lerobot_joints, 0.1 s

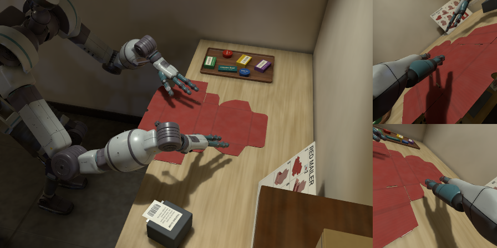R joints 78 25 -9 82 54 -89 -24, 879 -271 844, -2 12 -99, 78 63 6, 59, tips 89 108 107, 47 181 115, 8 194 120. L joints 53 29 -18 130 26 -83 17, 684 141 833, 24 -6 -97, -91 33 -25, 58, tips 89 -108 107, 46 -179 117, 8 -194 120. Torso joints 331. Base. Camera 1062 -1301 1979, -15 72 -67, 97 23 2
{"right_j1.pos": 77.5, "right_j2.pos": 25.1, "right_j3.pos": -9.4, "right_j4.pos": 82.1, "right_j5.pos": 54.4, "right_j6.pos": -88.9, "right_j7.pos": -24.0, "right_grip.pos": 49, "right_thumb_x.pos": 88.5, "right_thumb_y.pos": 108.2, "right_thumb_z.pos": 106.7, "right_index_x.pos": 46.9, "right_index_y.pos": 180.7, "right_index_z.pos": 114.5, "right_middle_x.pos": 7.6, "right_middle_y.pos": 194.2, "right_middle_z.pos": 120.4, "left_j1.pos": 53.1, "left_j2.pos": 28.9, "left_j3.pos": -18.0, "left_j4.pos": 129.7, "left_j5.pos": 26.2, "left_j6.pos": -83.4, "left_j7.pos": 17.0, "left_grip.pos": 49, "left_thumb_x.pos": 89.0, "left_thumb_y.pos": -108.0, "left_thumb_z.pos": 107.0, "left_index_x.pos": 46.5, "left_index_y.pos": -179.1, "left_index_z.pos": 116.9, "left_middle_x.pos": 7.7, "left_middle_y.pos": -193.9, "left_middle_z.pos": 120.5, "t1.pos": 330.7, "forward.pos": 0.0, "left.pos": 0.0, "turn_left.pos": 0.0}

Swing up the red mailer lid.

{"right_j1.pos": 79.9, "right_j2.pos": 24.8, "right_j3.pos": -8.1, "right_j4.pos": 74.0, "right_j5.pos": 60.7, "right_j6.pos": -87.7, "right_j7.pos": -35.4, "right_grip.pos": 50, "right_thumb_x.pos": 88.0, "right_thumb_y.pos": 107.9, "right_thumb_z.pos": 107.1, "right_index_x.pos": 46.6, "right_index_y.pos": 180.6, "right_index_z.pos": 114.8, "right_middle_x.pos": 7.7, "right_middle_y.pos": 193.6, "right_middle_z.pos": 120.9, "left_j1.pos": 47.3, "left_j2.pos": 27.6, "left_j3.pos": -20.4, "left_j4.pos": 134.6, "left_j5.pos": 20.2, "left_j6.pos": -76.9, "left_j7.pos": 17.0, "left_grip.pos": 49, "left_thumb_x.pos": 89.0, "left_thumb_y.pos": -108.0, "left_thumb_z.pos": 106.9, "left_index_x.pos": 46.9, "left_index_y.pos": -180.4, "left_index_z.pos": 114.7, "left_middle_x.pos": 7.8, "left_middle_y.pos": -193.8, "left_middle_z.pos": 121.5, "t1.pos": 330.7, "forward.pos": 0.0, "left.pos": 0.0, "turn_left.pos": 0.0}
